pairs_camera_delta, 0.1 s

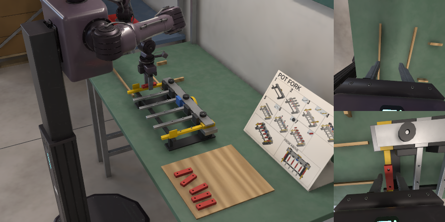R -87 -124 2019, 3 84 55, 42 49 -77, 38. L -205 -308 2184, 2 83 55, 91 -24 34, 54. Base. Camera 1084, -3 -84 -55

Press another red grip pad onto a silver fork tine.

R: position x=+0 y=-8 z=-6 rotation rx=+0.2 ry=-0.2 rz=+0.4 grip=-9 | L: position x=+0 y=+0 z=+0 rotation rx=+0.1 ry=+0.0 rz=+0.0 | base forward=+0 left=+0 turn_left=+0.0
